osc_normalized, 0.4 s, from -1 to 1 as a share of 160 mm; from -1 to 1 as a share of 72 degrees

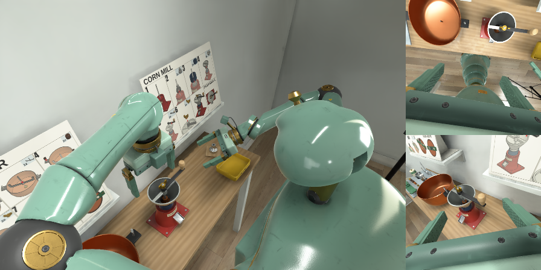R 456 -152 296, 54 70 -47, 79 -61 0, 110. L 396 117 456, 0 0 -100, 0 -100 0, 110. Base. Camera 41 340 954, 49 -57 -66, -76 -65 0

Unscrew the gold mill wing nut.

[0.000, 0.000, 0.000, 0.000, 0.000, 0.000, -1.00, 0.000, 0.000, 0.000, 0.000, 0.000, 0.000, -1.00, 0.054, -0.027, -0.001]
